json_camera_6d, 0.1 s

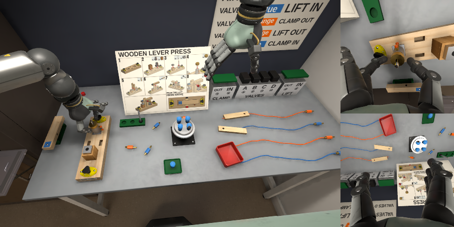R 189 -135 515, 0 62 79, -100 7 -6, 126, tips 0 -75 145, 23 74 147, 0 74 147, -23 74 147. L -327 41 696, 2 55 84, -18 83 -53, 44, tips 0 32 145, 23 -101 131, 0 -30 147, -23 -103 129. Base. Camera 663, 0 -62 -79
{"right": {"position": [0.189, -0.135, 0.515], "rotation": [0.090, 0.784, -0.614, -0.996, 0.071, -0.056], "gripper": 0.126, "thumb": [0.000, -0.075, 0.145], "index": [0.023, 0.074, 0.147], "middle": [0.000, 0.074, 0.147], "ring": [-0.023, 0.074, 0.147]}, "left": {"position": [-0.327, 0.041, 0.696], "rotation": [0.983, 0.144, -0.113, -0.182, 0.825, -0.535], "gripper": 0.044, "thumb": [0.000, 0.032, 0.145], "index": [0.023, -0.101, 0.131], "middle": [0.000, -0.030, 0.147], "ring": [-0.023, -0.103, 0.129]}, "base": [0.000, 0.000, 0.000]}

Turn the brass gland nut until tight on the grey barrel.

{"right": {"position": [0.189, -0.135, 0.515], "rotation": [0.090, 0.784, -0.614, -0.996, 0.071, -0.056], "gripper": 0.126, "thumb": [0.000, -0.075, 0.145], "index": [0.023, 0.074, 0.147], "middle": [0.000, 0.074, 0.147], "ring": [-0.023, 0.074, 0.147]}, "left": {"position": [-0.326, 0.042, 0.696], "rotation": [0.983, 0.145, -0.114, -0.183, 0.825, -0.535], "gripper": 0.027, "thumb": [0.000, 0.022, 0.145], "index": [0.023, -0.103, 0.129], "middle": [0.000, -0.021, 0.147], "ring": [-0.023, -0.103, 0.129]}, "base": [0.000, 0.000, 0.000]}
